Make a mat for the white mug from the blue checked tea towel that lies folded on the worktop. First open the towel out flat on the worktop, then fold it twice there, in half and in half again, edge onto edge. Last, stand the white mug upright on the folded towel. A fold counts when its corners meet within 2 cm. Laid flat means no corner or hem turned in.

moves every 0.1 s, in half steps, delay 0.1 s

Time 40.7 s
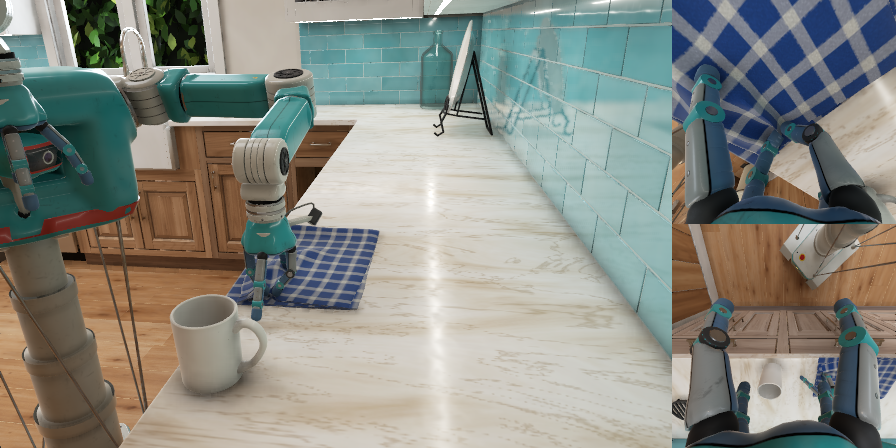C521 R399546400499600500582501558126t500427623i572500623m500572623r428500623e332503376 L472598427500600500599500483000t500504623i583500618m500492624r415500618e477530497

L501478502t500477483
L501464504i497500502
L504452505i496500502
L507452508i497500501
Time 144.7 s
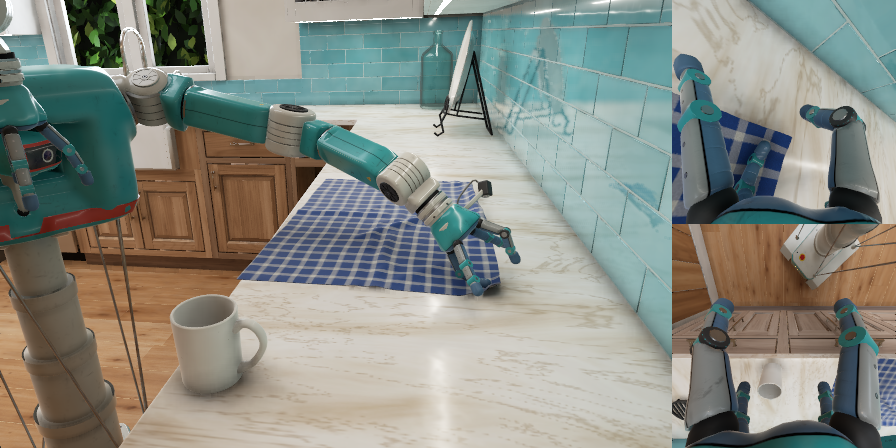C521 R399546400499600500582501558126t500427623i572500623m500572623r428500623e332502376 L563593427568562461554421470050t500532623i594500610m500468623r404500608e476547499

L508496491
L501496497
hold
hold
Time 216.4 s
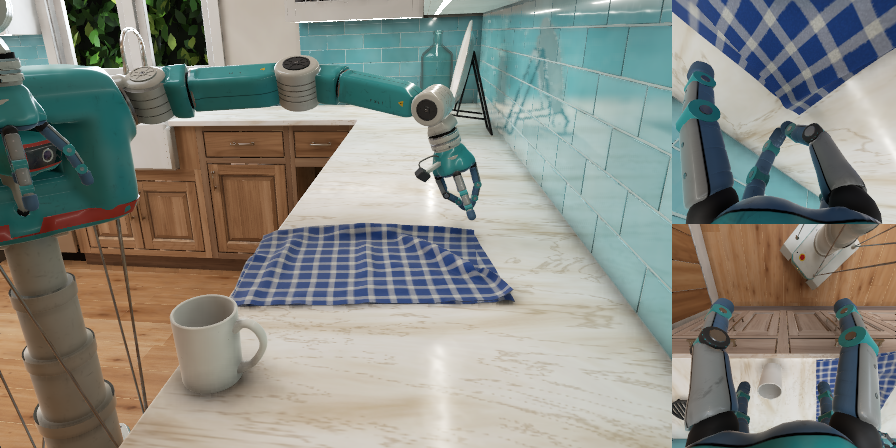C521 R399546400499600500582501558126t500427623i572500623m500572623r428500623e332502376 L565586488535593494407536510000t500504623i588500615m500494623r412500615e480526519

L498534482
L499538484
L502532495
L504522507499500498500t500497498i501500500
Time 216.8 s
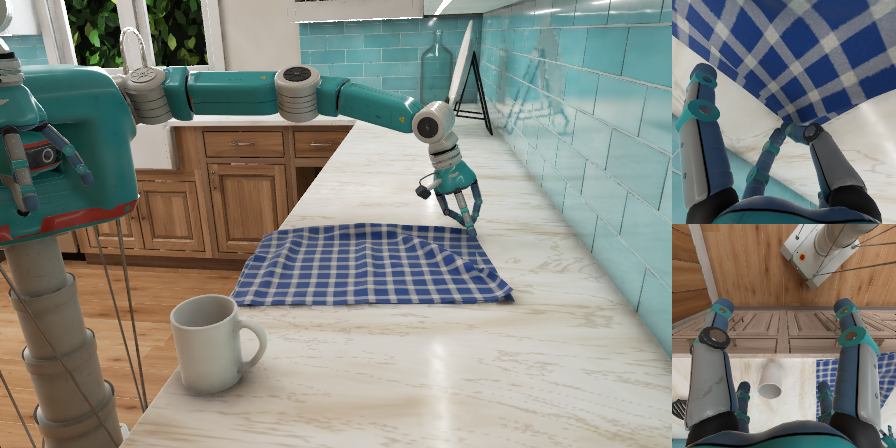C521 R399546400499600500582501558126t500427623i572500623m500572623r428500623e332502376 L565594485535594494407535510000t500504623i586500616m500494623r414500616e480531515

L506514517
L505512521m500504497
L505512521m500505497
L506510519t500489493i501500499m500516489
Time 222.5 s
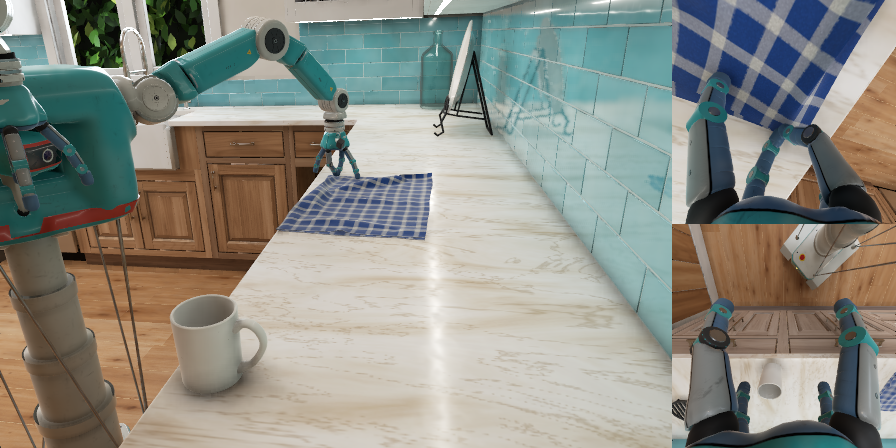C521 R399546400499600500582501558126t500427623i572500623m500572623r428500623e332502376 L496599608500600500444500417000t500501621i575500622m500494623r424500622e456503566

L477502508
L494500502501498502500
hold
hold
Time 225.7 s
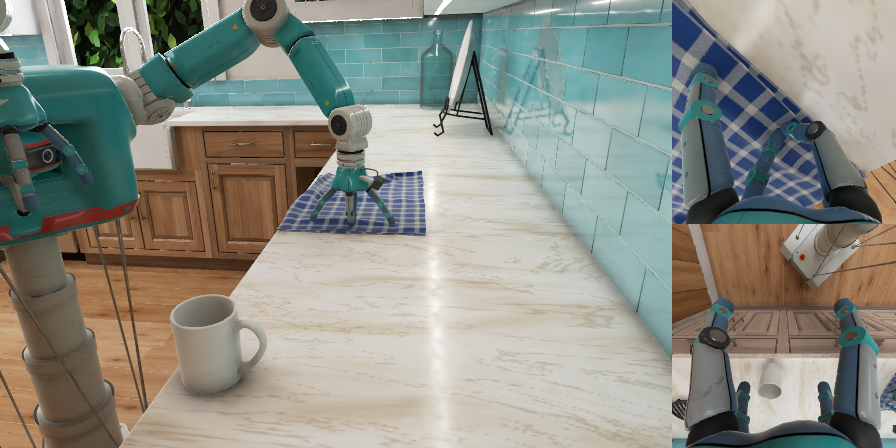C521 R399546400499600500582501558126t500427623i572500623m500572623r428500623e332502376 L506598500500600500484500401000t500505622i586500617m500494623r414500616e465493533

Lt500497499m500504498
Lt500490495i501500499m500515491r499500500
Lt500481488i499500501m500526480r501500501
Lt500479484i495500503m500530474r504500503
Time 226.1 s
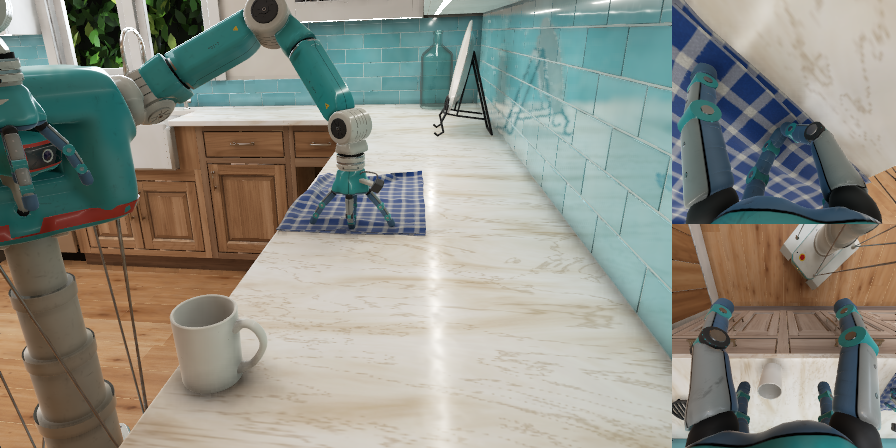C521 R399546400499600500582501558126t500427623i572500623m500572623r428500623e332502376 L506599501500600500483500401000t500504622i586500616m500496622r413500616e466494532

Li494500503r506500503
Lt500479485i495500503r506500503
L498500488i495500503r506500503
L494500470i495500502r505500503
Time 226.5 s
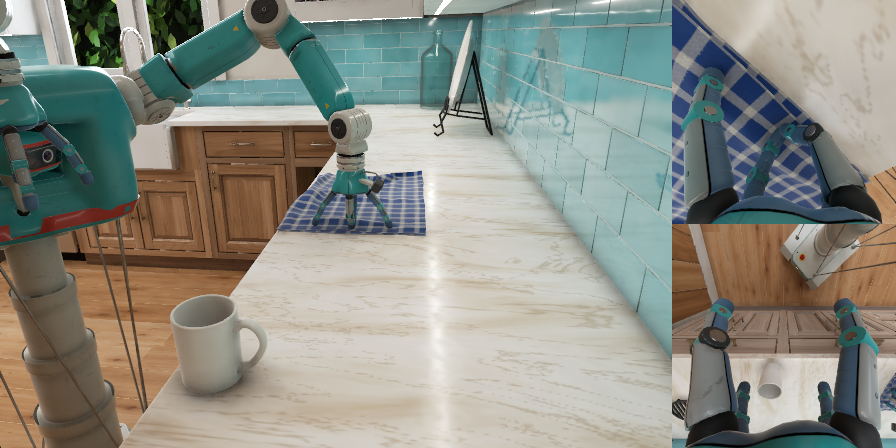C521 R399546400499600500582501558126t500427623i572500623m500572623r428500623e332502376 L506599500500600500484500401000t500502621i581500619m500495622r419500619e466494532

L490500453i497500502m500531474
L487500437i498500501e505504458
L487500431i499500501r502500501e504508456
L486500429500500500500i499500500e503510453
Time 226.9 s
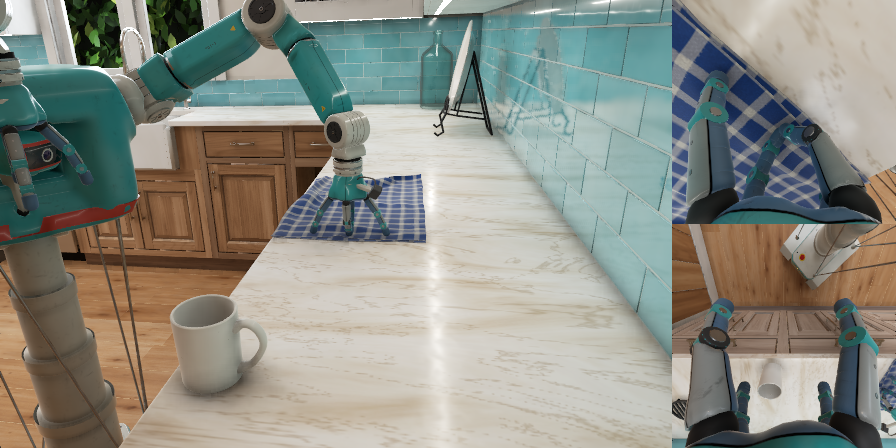C521 R399545400499600500582501558126t500427623i572500623m500572623r428500623e332502376 L504599489500600500483500401000t500502622i577500622m500495622r424500622e466494525

L486500429e502512457
L486500429e502514457
L487500431i499500500e504518463
L488498447e506518479
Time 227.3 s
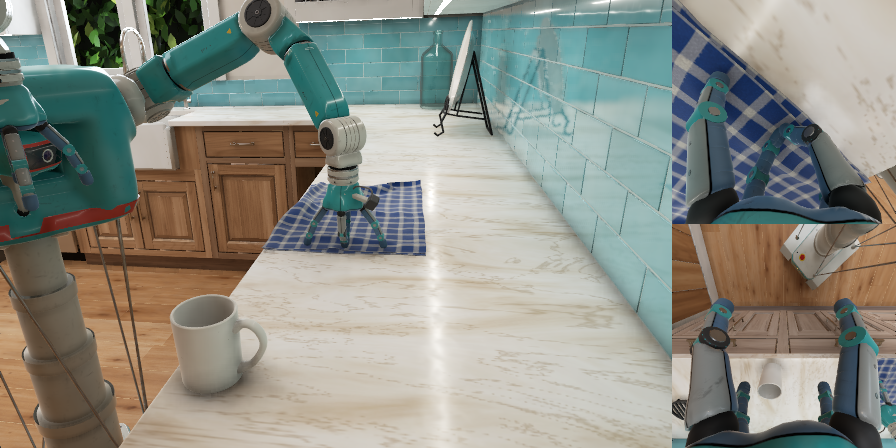C521 R399545400499600500582501558126t500427623i572500623m500572623r428500623e332502376 L501599473500600500483500401000t500502622i576500622m500495623r424500622e467496516

L494498477e504512494
hold
hold
hold
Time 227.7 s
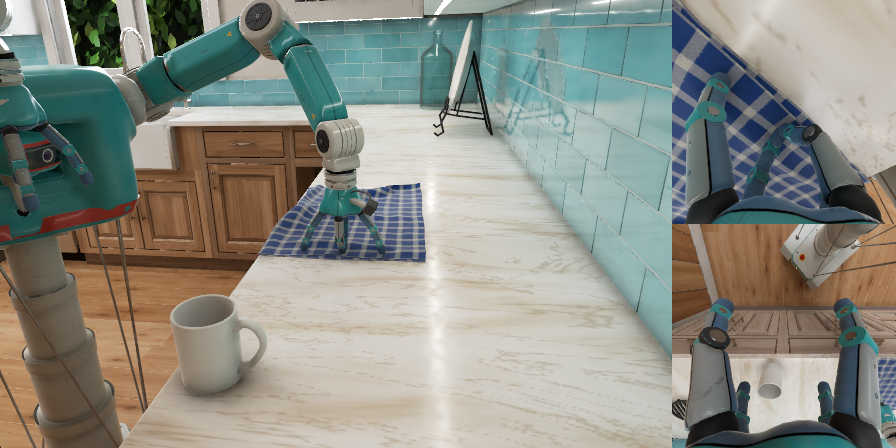C521 R399546400499600500582501558126t500427623i572500623m500572623r428500623e332502376 L500599468500600500483500401000t500502622i575500622m500495623r424500622e467499513

L497498499
L498498494494500500500
L497498486488500502500
L495500479480500503500e501500508
L492500471472500505500e500498506
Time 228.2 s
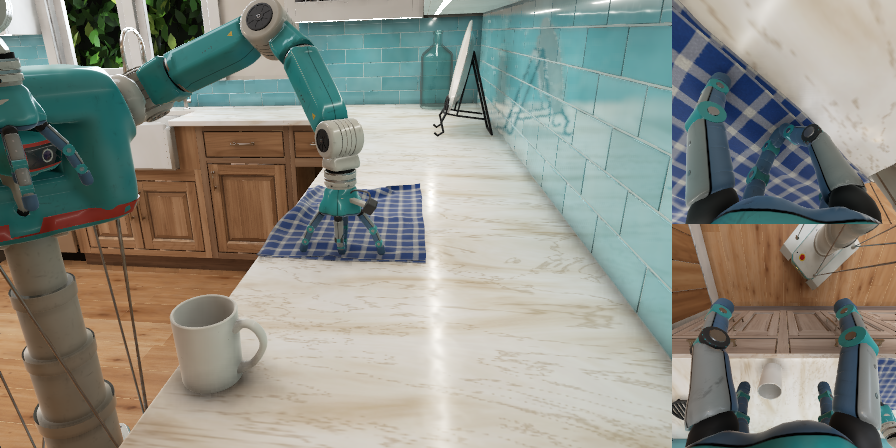C521 R399545400499600500582501558126t500427623i572500623m500572623r428500623e332502376 L500599467499600496483495401000t500502622i575500622m500495623r424500622e468499514

L492498465470500506500e502502506
L494500464470500504500e501504504
L493500467470500504500e500502500
L492498471472500505500t500479484e501502496
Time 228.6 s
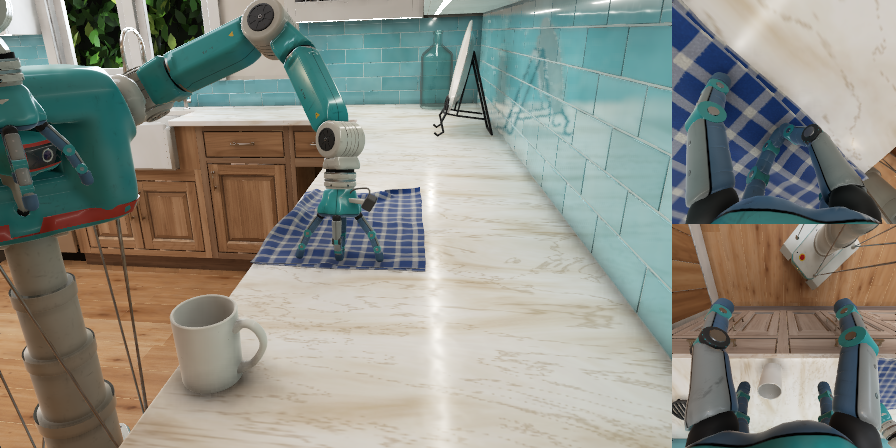C521 R399546400499600500582501558126t500427623i572500623m500572623r428500623e332502376 L498599459496596474484474405000t500502622i575500622m500495623r424500622e468499515

L494498477480500503500e499500492
L497498486485500501500e500502494
L498498494
hold
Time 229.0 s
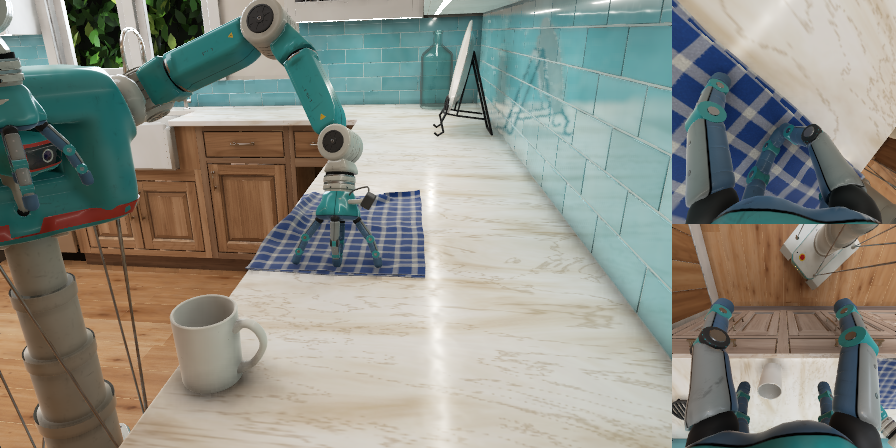C521 R399546400499600500582501558126t500427623i572500623m500572623r428500623e332502376 L497599453493591459485458410000t500502622i575500622m500495623r424500622e467499514

hold
hold
hold
L502474512t500480485i501500500m500531474
L505446526503500501500t500490492i506500497m500520484r495500497
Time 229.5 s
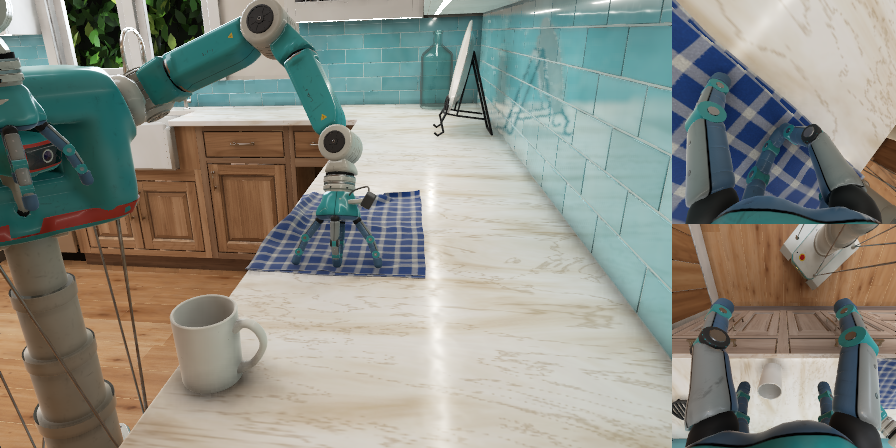C521 R399546400499600500582501558126t500427623i572500623m500572623r428500623e332502376 L497599453493591458485458411000t500502622i575500622m500495623r424500622e467499514

L510426543508500499500t500510499i514500492m500497496r488500493e483456542
L515420556514500497500t500524502i515500491m500479500r485500491e482460553
L516434552514500497500t500524502i515500490m500476502r485500490e485472549
L510454537510500499500i510500492r489500492e491486535
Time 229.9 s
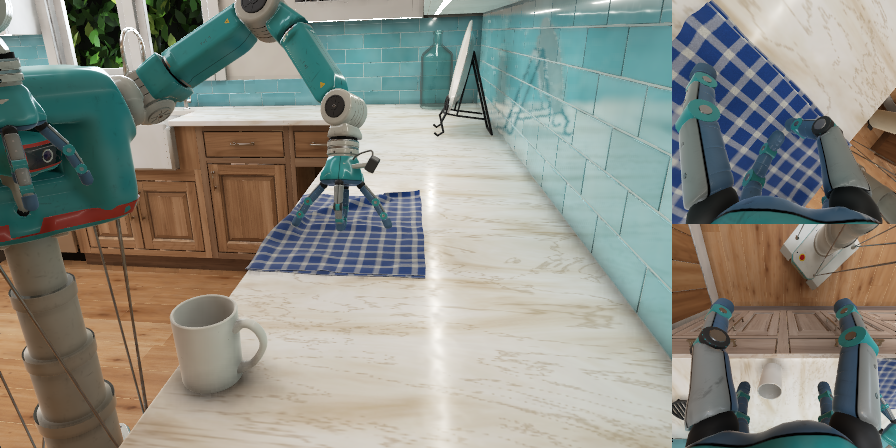C521 R399545400499600500582501558126t500427623i572500623m500572623r428500623e332502376 L500583463495593464484464408016t500516623i588500615m500487621r412500615e464490523

L506476519i506500495e497494516
Le499498504
hold
hold
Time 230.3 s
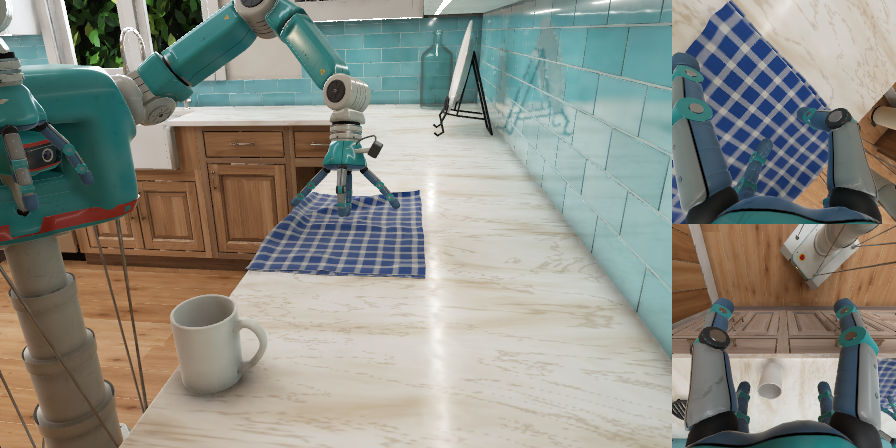C521 R399546400499600500582501558126t500427623i572500623m500572623r428500623e332502376 L501579466495594467484467407043t500528623i596500609m500472624r404500609e463488528

hold
L501494504
L511490509501500497500
L525482517500498494500
L535474528499496492500
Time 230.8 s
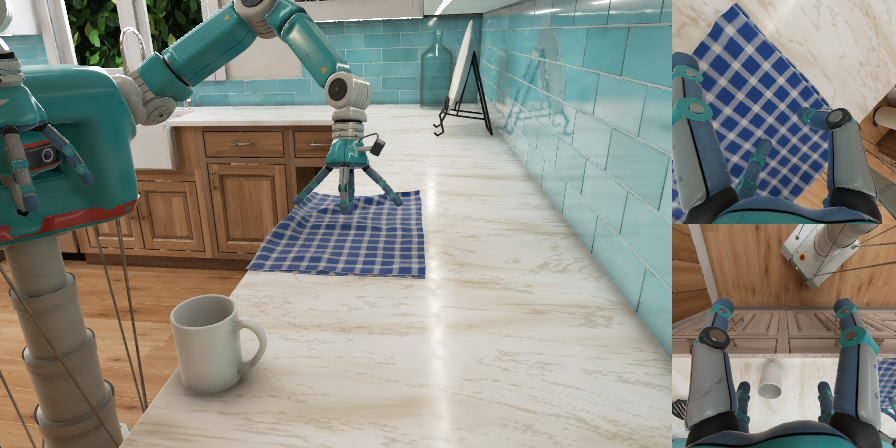C521 R399546400499600500582501558126t500427623i572500623m500572623r428500623e332502376 L503578468496595468484468407043t500528623i596500608m500471624r404500609e463488529

L546466537499496490500
L556462546500496487500
L562458559499494485500
L566454570499492485500e491500537
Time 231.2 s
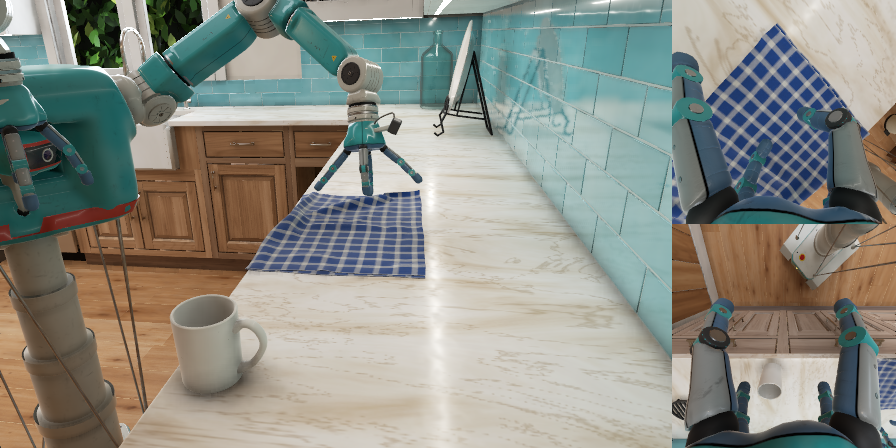C521 R399546400499600500582501558126t500427623i572500623m500572623r428500623e332502376 L515571476505594467484468406044t500528623i596500608m500471624r404500609e462488534

L568454580500492487500
L566458589502492487500
L564464601502490487500
L560472606502490489500
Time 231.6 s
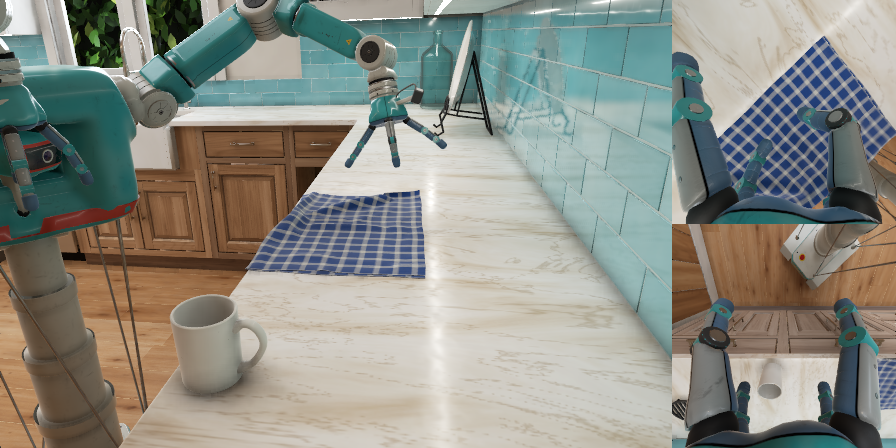C521 R399545400499600500582501558126t500427623i572500623m500572623r428500623e332502376 L531561495517593468487470406044t500528623i596500608m500471624r404500609e460489544

L550484610504490492500e502528544
L545496612507490496500e503534541
L537508608506492498500e506540536
L527520603507494502500e508544529
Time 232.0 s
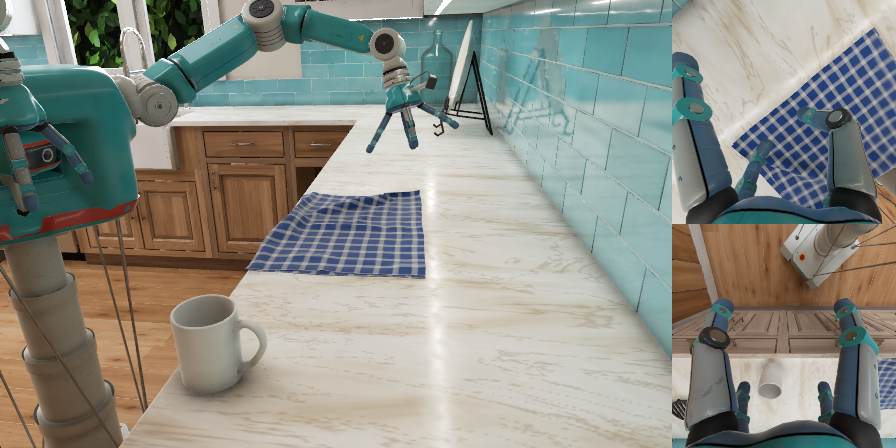C521 R399545400499600500582501558126t500427623i572500623m500572623r428500623e332502376 L542559520524593472493473404044t500528623i596500608m500471624r404500609e460495554

L519532593508496504500e512546521
L515540580508496506500
L510544566509498508500
L504548556510502511500e520548497
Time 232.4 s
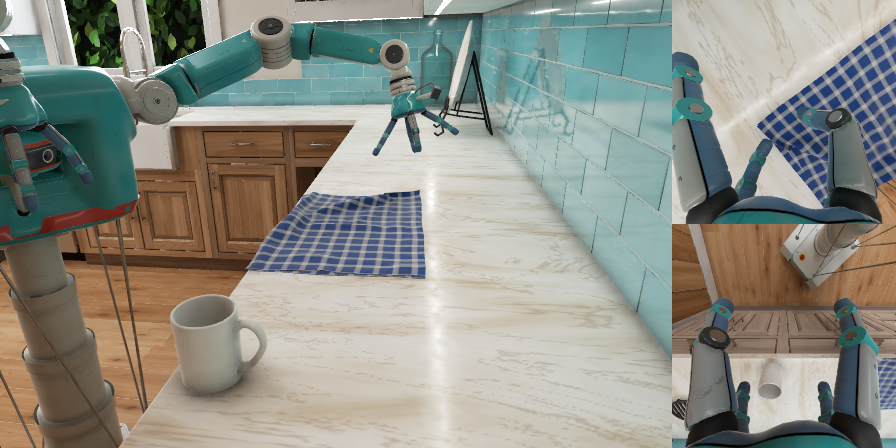C521 R399545400499600500582501558126t500427623i572500623m500572623r428500623e332502376 L546567539522595478497478403044t500528623i596500608m500471624r404500609e463506559

L502548542510504511500
L501548529513506513500
L500542519513508513500e523540475
L499530511512508511500e520526472
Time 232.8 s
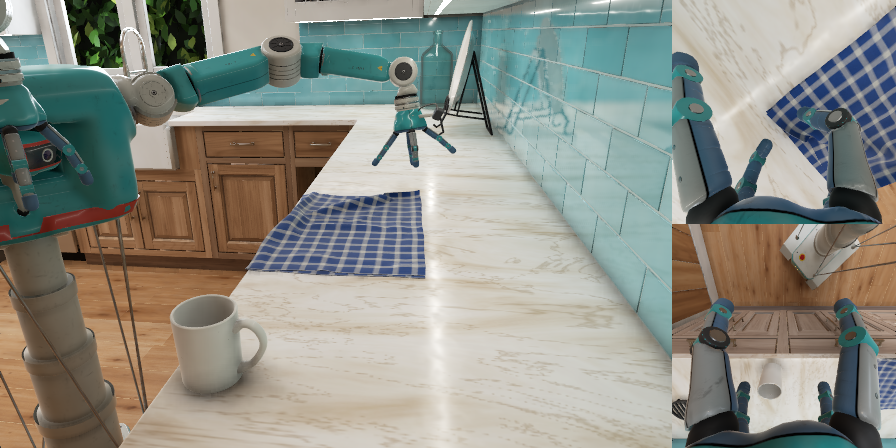C521 R399546400499600500582501558126t500427623i572500623m500572623r428500623e332502376 L547578548512598485496486401044t500528623i596500608m500471624r404500609e468516557

L501522502511508509500e519522468
L499518498511508507500
L502510493509510508500
L502504495509508508500
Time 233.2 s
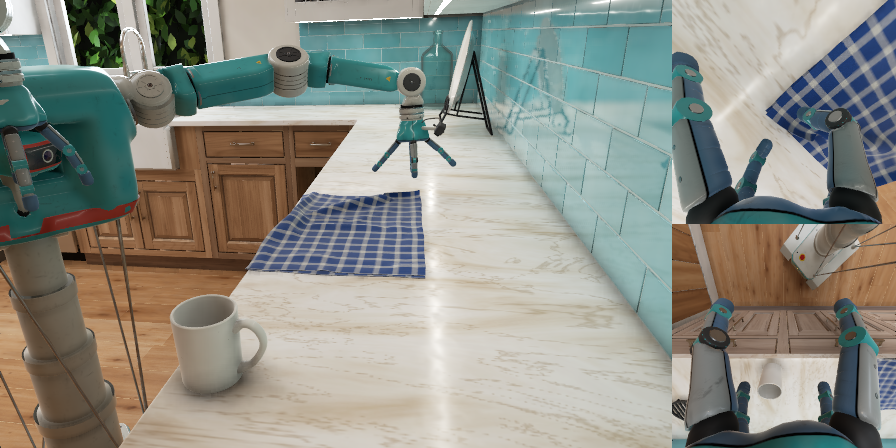C521 R399546400499600500582501558126t500427623i572500623m500572623r428500623e332502376 L547583548505600493490493401044t500528623i596500608m500471624r404500609e472521551

L502502493508506506500e511508471
L500498494508506504500
L500496494505506502500
L501496497504504501500
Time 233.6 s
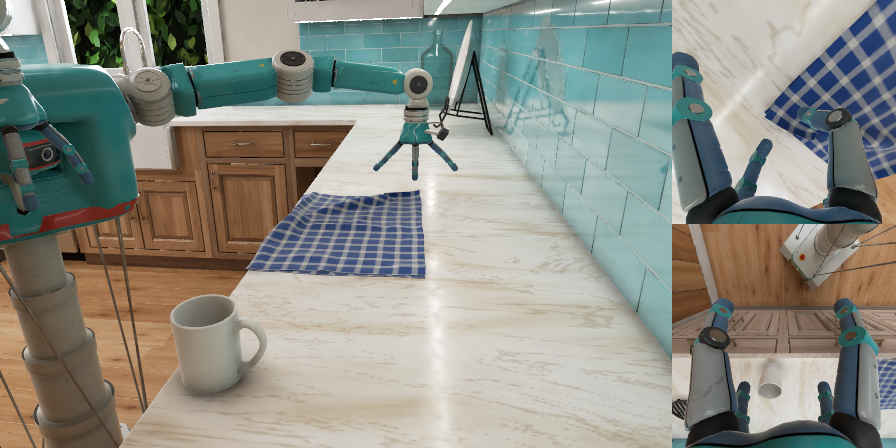C521 R399546400499600500582501558126t500427623i572500623m500572623r428500623e332502376 L547584546500600499485499401044t500528623i596500608m500471624r404500609e475524545

L501496497
hold
hold
L494498502500496500500t500496500m500504500
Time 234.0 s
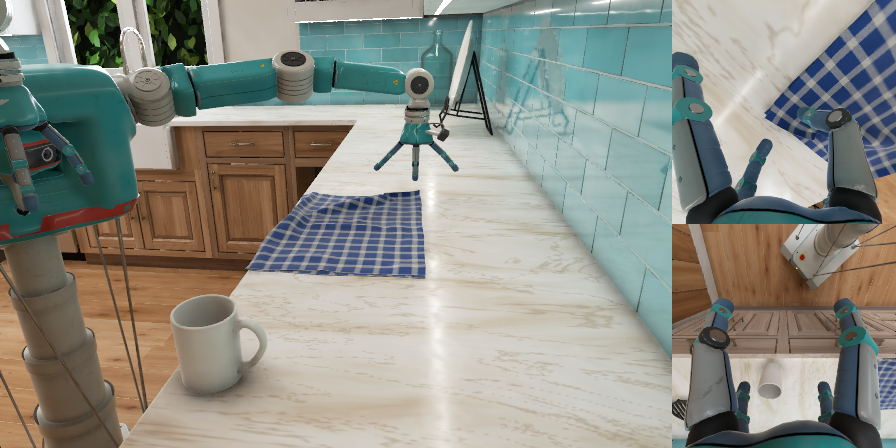C521 R399546400499600500582501558126t500427623i572500623m500572623r428500623e332502376 L547584546500600500483500401044t500528623i596500608m500471624r404500609e475524544

L487498505500492500500t500494500m500506500
L475498508500484500500t500494500
L465500510500478500500t500498499m500502499
L458500512500470500500t500494498i499500501m500509497r501500501
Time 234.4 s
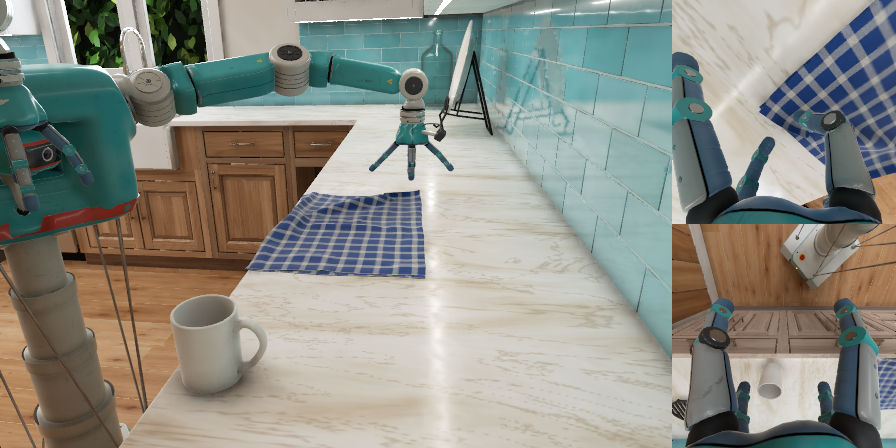C521 R399546400499600500582501558126t500427623i572500623m500572623r428500623e332502376 L545584547500600500490500400034t500523623i596500608m500476624r404500609e473521549

L451500512498466501500t500498500i501500500m500503500r500500499
L447500512498464501500t500496499i499500501m500506498r501500500
L448502514500464500500t500492497i495500504m500511496r503500502
L448502514500466500500t500501501i500500499m500499501r497500497
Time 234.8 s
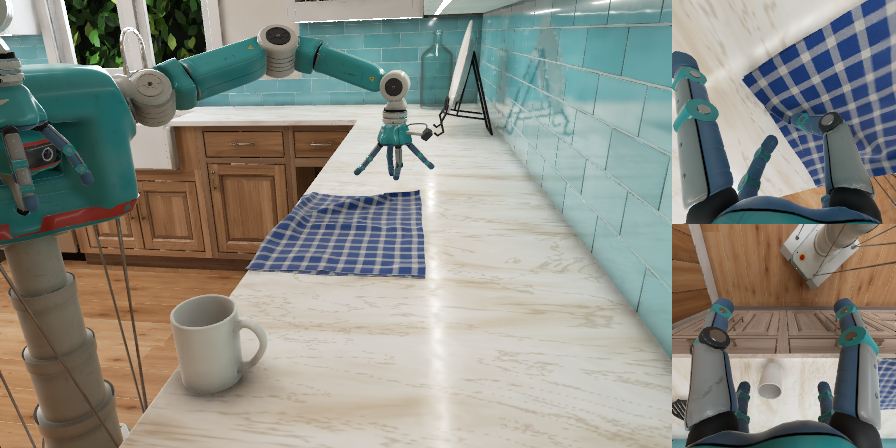C521 R399546400499600500582501558126t500427623i572500623m500572623r428500623e332502376 L533585549500600500518500402023t500519622i595500609m500482622r407500611e465510558

L447500512500466500500i502500498r497500497
L448500514500464500500i503500498m500493503r494500494e468470524
L449502511498464501500
L449502511498464501500t500501500i503500497
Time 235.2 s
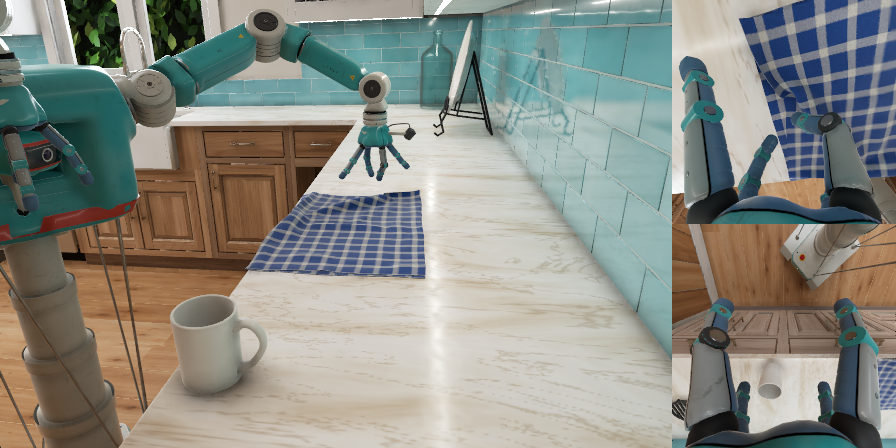C521 R399546400499600500582501558126t500427623i572500623m500572623r428500623e332502376 L521586552500600500544500410026t500520623i593500612m500480623r407500612e458502564

L448500514501464502500i503500497r497500497
L450500513501466502500r497500497
L450502513500466500500
L448502514500464500500
